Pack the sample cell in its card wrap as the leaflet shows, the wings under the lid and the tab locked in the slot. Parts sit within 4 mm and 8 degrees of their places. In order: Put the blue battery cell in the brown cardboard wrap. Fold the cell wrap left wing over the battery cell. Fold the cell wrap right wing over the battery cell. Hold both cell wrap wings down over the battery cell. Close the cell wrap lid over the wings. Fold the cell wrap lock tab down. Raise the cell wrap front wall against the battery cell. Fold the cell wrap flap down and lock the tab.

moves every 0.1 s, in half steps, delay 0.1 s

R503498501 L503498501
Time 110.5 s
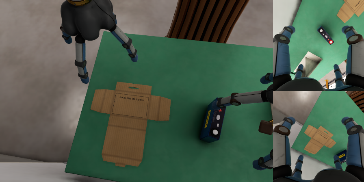C567 R472609330500600500595500468196t500390679i609500679m500609679r391500679e429496416 L576606274501600499405501532195t500610679i610500679m500390679r390500679e618570365

Li503500499r497500499
Li513500495r487500495
Li523500489r477500489
Li529500483r471500483
Li523500484r477500484
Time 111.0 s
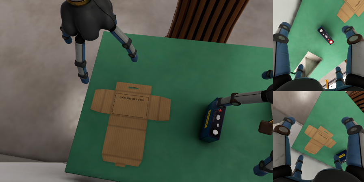C567 R472609330501600500595499468196t500390679i609500679m500609679r391500679e429496416 L576606274501600499405501532195t500610679i627500671m500390679r373500671e618570365

Li512500490r488500490
Li505500495r495500495
Li505500496r495500496
Li505500495m500501500r495500495
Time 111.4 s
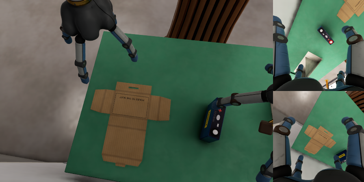C567 R472609330501600500595499468196t500390679i609500679m500609679r391500679e429496416 L576606274501600499405501532195t500610679i641500662m500390679r359500662e618570365

L503502503500504500500t500495500m500505500
L503506503499510503500m500505500
L501510504499516503500t500495500m500505500
L502512506499518503500t500497500m500504500
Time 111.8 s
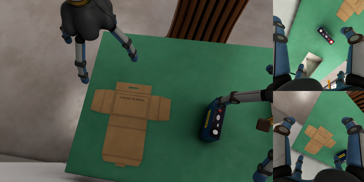C567 R472609330501600500595499468196t500390679i609500679m500609679r391500679e429496416 L576607274500600499407500537190t500605679i641500662m500395679r359500662e618570365

L502514506498520505500t500499501m500505501
L502514506498522505500t500490502i502500498m500516503r498500498
L502514506498524505500t500501500i506500495m500501500r494500495
L503518508499526504500t500494501i504500497m500509502r496500497
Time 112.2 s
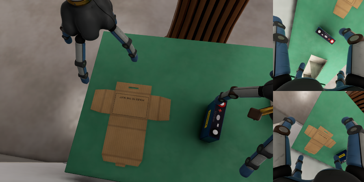C567 R472609330501600500595499468196t500390679i609500679m500609679r391500679e429496416 L576611275497600497414499552173t500598681i639500663m500406681r361500663e621572367

L503520508499526504500t500504498i505500496m500492498r495500496
L503520508498526505500i503500497r497500497
L503520508498528505500m500492498
L503520508498530505500i503500498r497500498
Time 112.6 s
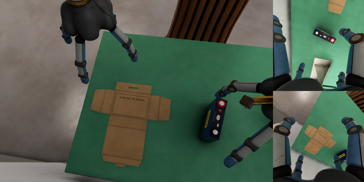C567 R472609330501600500595499468196t500390679i609500679m500609679r391500679e429496416 L575615277493600498427497568181t500601679i644500660m500401680r356500660e623573369

L500520506498530505500i504500496r496500496
L500520506498530505500i502500498r498500498
L500520506496532506500i501500499r499500499
L502522506496532506500
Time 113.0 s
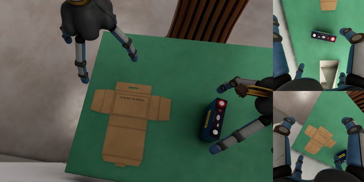C567 R472609330501600500595499468196t500390679i609500679m500609679r391500679e429496416 L575620278489599498445496584184t500602678i646500657m500399679r354500657e626575371

L502524506498532505500
L500522506498532507500
L503522508498530505500
L503522508498530505500
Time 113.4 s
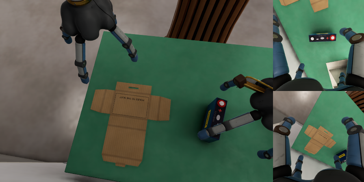C567 R472609330501600500595499468196t500390679i609500679m500609679r391500679e429496416 L574625279485599499468496595184t500602678i646500657m500399679r354500657e628576372

L501520508498532505500
L503520508498530505500
L505522507498528505500
L502520506498528505500
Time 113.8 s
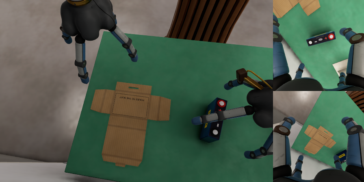C567 R472609330501600500595499468196t500390679i609500679m500609679r391500679e429496416 L574630281481598502492497600184t500602678i646500657m500399679r354500657e630576373

L502518506498528505500
L502518506498526505500
L503518508499524504500
L503516508499524504500
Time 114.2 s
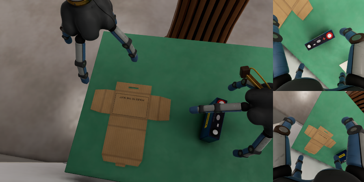C567 R472609330501600500595499468196t500390679i609500679m500609679r391500679e429496416 L574635282479598505513498599184t500602678i646500657m500399679r354500657e631577374

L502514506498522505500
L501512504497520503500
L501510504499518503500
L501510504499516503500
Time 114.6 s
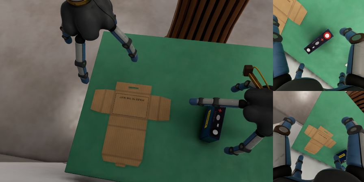C567 R472609330501600500595499468196t500390679i609500679m500609679r391500679e429496416 L574638283477597507530500596184t500602679i646500657m500399679r354500657e632577373

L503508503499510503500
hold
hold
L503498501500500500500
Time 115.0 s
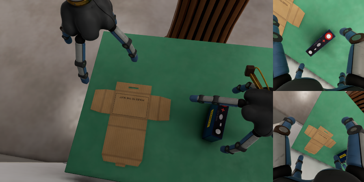C567 R472609330501600500595499468196t500390679i609500679m500609679r391500679e429496416 L574640284476597508535501593184t500602678i646500657m500399679r354500657e632577373

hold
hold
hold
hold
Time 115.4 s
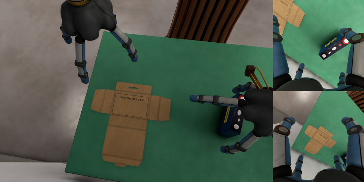C567 R472609330501600500595499468196t500390679i609500679m500609679r391500679e429496416 L574640284476597508536501593184t500602678i646500657m500399679r354500657e632576373

L511496507
L521494511500502500500
L528496513501502502500
L533500514
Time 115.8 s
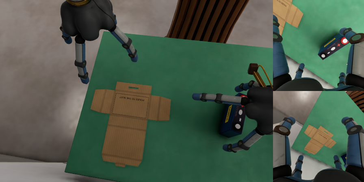C567 R472609330501600500595499468196t500390679i609500679m500609679r391500679e429496416 L577639285476597509536501593184t500602679i646500657m500399679r354500657e633577374

L535508515501502502500
L533514515501502502500
L528526511
L521536510501502502500
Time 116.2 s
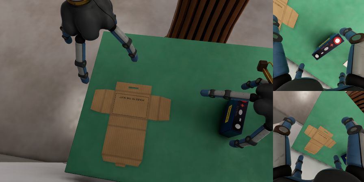C567 R472609330501600500595499468196t500390679i609500679m500609679r391500679e429496416 L584641288475596509537501593184t500602679i646500657m500399679r354500657e636579378

L513540506
L508540505501502502500t500497501m500502500
L505540502t500496501i499500501m500504501r501500501
L503538501501502502500t500490502i495500505m500513503r505500505
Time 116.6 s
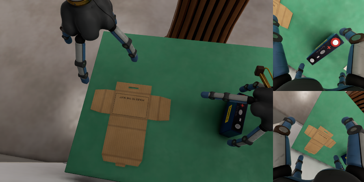C567 R472609330501600500595499468196t500390679i609500679m500609679r391500679e429496416 L586650289474596511539500592181t500601679i646500657m500400679r354500657e638579380

L503534501t500497500i501500500m500503500r499500500
L503532501501500502500t500499499i501500499m500501499r499500499
L503528501t500505499m500499498
L503524501499500503500m500501499
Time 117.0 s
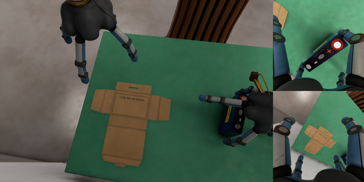C567 R472609330501600500595499468196t500390679i609500679m500609679r391500679e429496416 L586658289473596512540500592171t500596679i644500659m500405680r356500659e637579379

L503512501t500496501m500505501
Lt500484502i499500500m500517502r501500500
Lt500496500i503500497m500500499r497500497
Lt500494500i502500498m500507500r498500498
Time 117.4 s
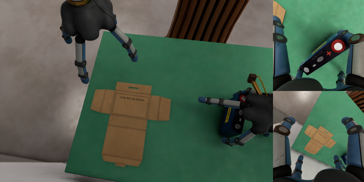C567 R472609330501600500595499468196t500390679i609500679m500609679r391500679e429496416 L586661289472595512540500592157t500592680i640500663m500415681r360500663e638579379

Lt500502498i508500493m500492498r492500493
L503500501i505500496m500494499r495500496
L503500503t500502499i505500496r495500496
L507500506
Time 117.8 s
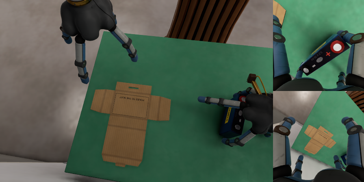C567 R472609330501600500595499468196t500390679i609500679m500609679r391500679e429496416 L586661289472595511540501592164t500593678i645500659m500409679r355500659e638579379

L512500509
L514500508t500500501i502500498r498500498
L515500505i502500498r498500498
L516500503
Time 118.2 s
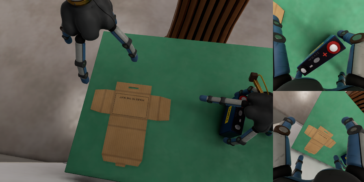C567 R472609330501600500595499468196t500390679i609500679m500609679r391500679e429496416 L587661290472595511540501592167t500594679i644500659m500407679r356500659e638579380

L513500502t500499500
L510500503i503500497r497500497
L507498502
hold
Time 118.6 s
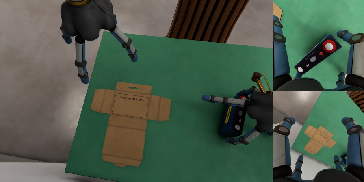C567 R472609330501600500595499468196t500390679i609500679m500609679r391500679e429496416 L590661291472595511540501592166t500593679i644500660m500407679r356500660e639579381

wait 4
L503498503
hold
hold
hold
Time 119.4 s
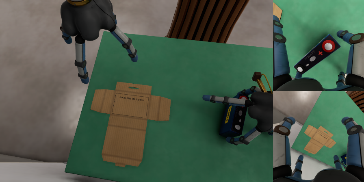C567 R472609330501600500595499468196t500390679i609500679m500609679r391500679e429496416 L590661291472595511540501592166t500592679i644500660m500407679r356500660e639580381

L504500499t500496500i502500498m500505500r498500498
L503500497t500493500m500508500
Lt500489500m500512500
L502500499t500491500m500512500
Lt500494500m500505500
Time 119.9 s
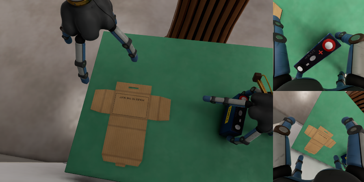C567 R472609330501600500595499468196t500390679i609500679m500609679r391500679e429496416 L590661290472595511540501592147t500583679i643500661m500416679r357500661e639579381

Lt500504500m500501500
Lt500502500i502500498m500508500r498500498
Lt500496500i498500501m500517500r502500501
Lt500490501i494500505m500522500r506500505
Li493500505r507500505
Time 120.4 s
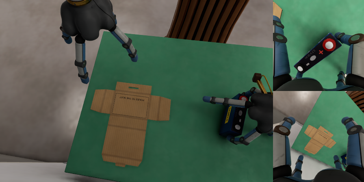C567 R472609330501600500595499468196t500390679i609500679m500609679r391500679e429496416 L590661290472595511540501592145t500583679i641500662m500419679r359500662e639579380

Lt500486500i494500504m500523499r506500504
Li496500503r505500503
Li499500500r508500505
Lr508500505
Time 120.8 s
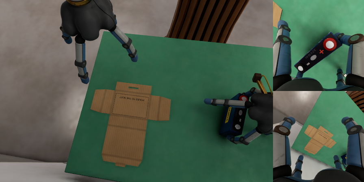C567 R472609330501600500595499468196t500390679i609500679m500609679r391500679e429496416 L590661290472595511540501592142t500582679i628500672m500421679r368500669e639579380

Li501500499m500523498r508500505
Li494500503
hold
hold
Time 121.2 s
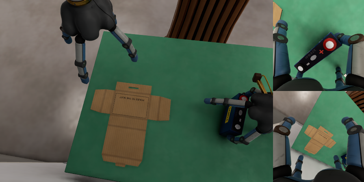C567 R472609330501600500595499468196t500390679i609500679m500609679r391500679e429496416 L590661290472595511540501592142t500582679i628500671m500420679r377500674e639579380

L501498504498500494500i494500503r501500500
L499498504496500489500
L496496506492502484500i495500502r501500500
L491494510491502480500i496500502r503500501
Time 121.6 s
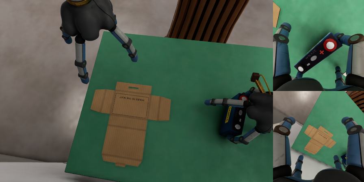C567 R472609330501600500595499468196t500390679i609500679m500609679r391500679e429496416 L590661290476597510539500592142t500582679i620500675m500420679r379500675e639579381

L488492509490500478500
L484492508489500476500i498500501r504500502
L483490506488500474500
L481492507488500474500
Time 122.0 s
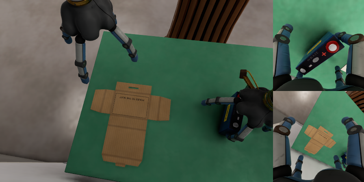C567 R472609330501600500595499468196t500390679i609500679m500609679r391500679e429496416 L588661291492600502540501592142t500583679i616500677m499421679r382500676e637580383

L483494506488500474500
L484496508488500474500
L484498508488500474500m502521499r501500500
L484498508489500476500
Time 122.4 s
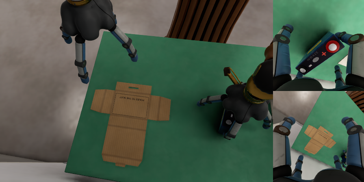C567 R472609330501600500595499468196t500390679i609500679m500609679r391500679e429496416 L585661293511599494540501592142t500584679i615500677m499422678r384500677e634579383

L488498507493500486500
L491500505
L491502505
L491502505
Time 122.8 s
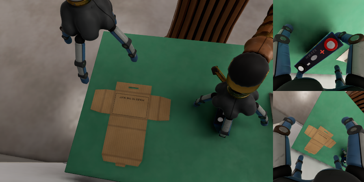C567 R472609330501600500595499468196t500390679i609500679m500609679r391500679e429496416 L582660294523597489540501592142t500584679i615500677m501422679r385500677e631579382

L493502505501502504500
L495502504504502505500m498520499
L499500503502500506500
hold
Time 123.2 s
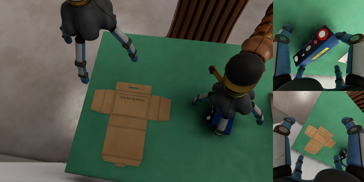C567 R472609330501600500595499468196t500390679i609500679m500609679r391500679e429496416 L580662295521597490541500591142t500584679i615500677m503422679r385500677e630579381

Lm499511499
L501498504500500500500
Lt500495500
Lt500500501i499500500m500505501r501500500
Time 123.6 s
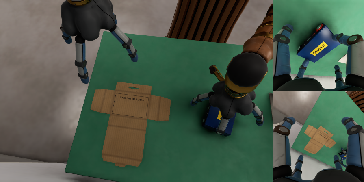C567 R472609330501600500595499468196t500390679i609500679m500609679r391500679e429496416 L580661295520598490540501591124t500575680i615500677m500431679r385500677e631579382

Lt500512502i497500500m500489503r502500500
Lt500527501i496500501m500469502r504500501
Lt500530498i496500501m500462499r504500501
Lt500519498m500475497r503500501
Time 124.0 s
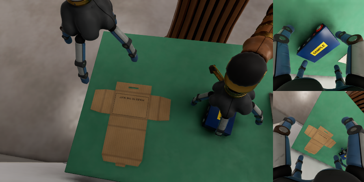C567 R472609330501600500595499468196t500390679i609500679m500609679r391500679e429496416 L580661295520597490540501591163t500595682i612500678m500412682r388500678e631579382

Lm500486497
Lt500504500
Lt500504499
L503500501t500500499i498500500m500500499r502500500
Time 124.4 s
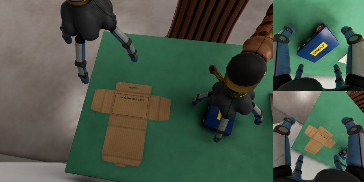C567 R472609330501600500595499468196t500390679i609500679m500609679r391500679e429496416 L580661295520598490540501591195t500609680i610500678m500391679r390500678e631579382

L504504501501500504500m500501500
L504508501503500508500t500497500i497500500m500502500r503500500
L505510502504500511500t500498501i496500502m500504502r504500502
L505512502507500512500t500491503i486500504m500514504r514500504
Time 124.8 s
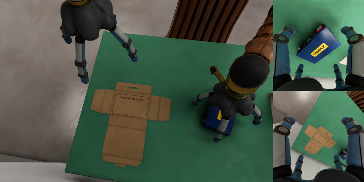C567 R472609330501600500595499468196t500390679i609500679m500609679r391500679e429496416 L580663295516598492540501591195t500607679i607500679m500393679r393500679e631579382

L506514500507502512500t500496500i495500500m500504500r505500500
L506514498505502513500
L506514500505500513500t500501498i502500498m500498498r498500498
L505514502505500513500t500498499i498500499m500502499r502500499
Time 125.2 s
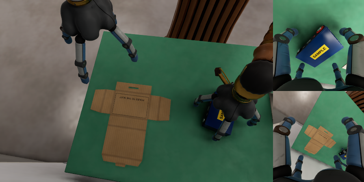C567 R472609330501600500595499468196t500390679i609500679m500609679r391500679e429496416 L580666295507600496541501591184t500602679i600500680m500399680r400500680e633579382

L506512504504502511500t500496499i496500499
L506510504503500509500t500494500i496500500m500503500r504500500
L505506502502500506500t500497501m500502501
Lt500490502i486500502m500515502r515500502
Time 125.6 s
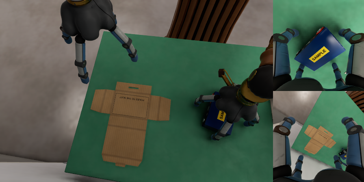C567 R472609330501600500595499468196t500390679i609500679m500609679r391500679e429496416 L580669295500600499541501591176t500597679i596500679m500402679r403500679e634579383

Lt500499500i499500500m500499500r501500500
Lt500494501i489500501m500510501r511500501
Lt500503499i501500499m500497498r498500499
Lt500496499i495500499m500504498r505500499
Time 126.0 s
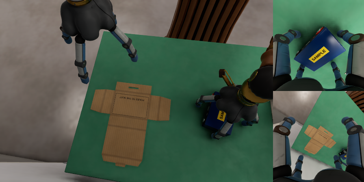C567 R472609330501600500595499468196t500390679i609500679m500609679r391500679e429496416 L580669295499600499541501591163t500592680i588500680m500410681r412500680e634579383

Lt500492499i492500499m500507499r507500499
Lt500488499i490500499m500510499r509500499
Lt500490500i489500500m500511500r511500500
Lt500492500i488500500m500511500r511500500
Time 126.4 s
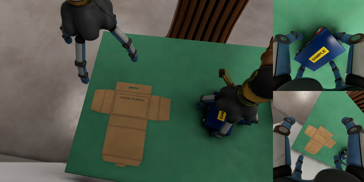C567 R472609330501600500595499468196t500390679i609500679m500609679r391500679e429496416 L580669295499600499541501591146t500583679i579500679m500418679r420500679e634579383

Lt500505500i488500500m500499500r512500500
Li488500500m500499500r512500500
Li488500500r512500500
Lt500502500i488500500r512500500
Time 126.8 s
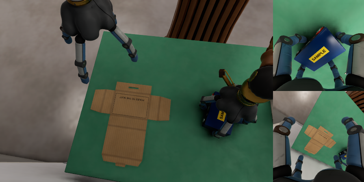C567 R472609330501600500595499468196t500390679i609500679m500609679r391500679e429496416 L580669295499600499541501591150t500587679i565500679m500418679r434500679e634579383

L503498501i488500500r512500500
Lt500492500i499500499m500502500r501500499
Lt500481500i486500497m500518500r512500497
Lt500472498i472500491m500534497r526500491
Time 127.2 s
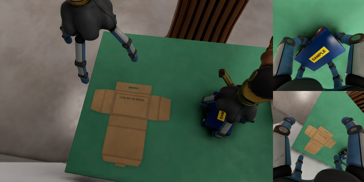C567 R472609330501600500595499468196t500390679i609500679m500609679r391500679e429496416 L580669295499600499541501591146t500583679i558500679m500418679r443500679e634579383

Lt500467496i462500486m500544493r536500487
Lm500544493
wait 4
L502488499
L502480499
L502470499
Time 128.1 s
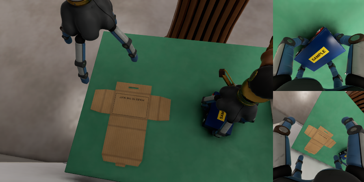C567 R472609330501600500595499468196t500390679i609500679m500609679r391500679e429496416 L581669296499600499541501591141t500581679i556499678m500420679r446499678e635579383

L500462500
L500454500
L498452501501502502500
L496456501501512502500
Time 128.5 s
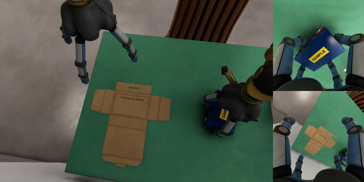C567 R472609330501600500595499468196t500390679i609500679m500609679r391500679e429496416 L580663295499600499541501591141t500581679i556499678m500420679r446499678e635580384

L494460502500524500500
L486462503500528500500
L479464506500530500500
L471468508500530500500
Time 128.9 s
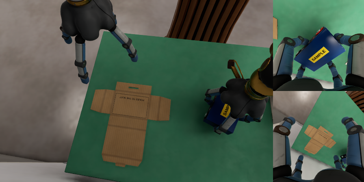C567 R472609330501600500595499468196t500390679i609500679m500609679r391500679e429496416 L578655296499600499554501584141t500581679i556499678m500420679r446499678e635580384

L466474511500528500500m501544493r533500488
L464480511502528499500
L464484511502528499500
L461484510500528500500
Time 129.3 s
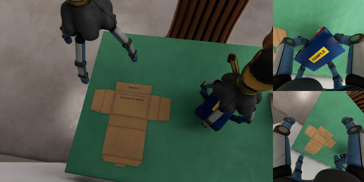C567 R472609330501600500595499468196t500390679i609500679m500609679r391500679e429496416 L571651297499600500572500569141t500580679i556499678m500420679r446499678e632579382

L460486513499530503500
L460488513501530502500
L460490513500528500500
L459492511500528500500
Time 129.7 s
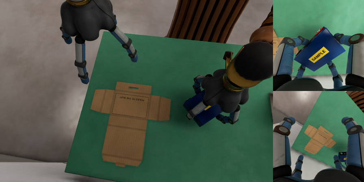C567 R472609330501600500595499468196t500390679i609500679m500609679r391500679e429496416 L562650300499600501586500551141t500580679i556499678m500420679r446499678e629578379

L459494511501528502500
L462494512501528502500
L464490511499530503500
L466492511498530501500
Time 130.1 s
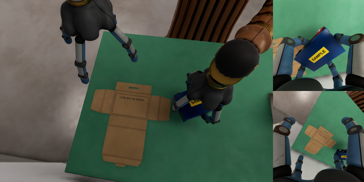C567 R472609330501600500595499468196t500390679i609500679m500609679r391500679e429496416 L553650302499600501595500531141t500580679i556499678m500420679r446499678e625576376

L466492511500528500500
L466492511501528502500
L467494510501528502500
L469496509500528500500
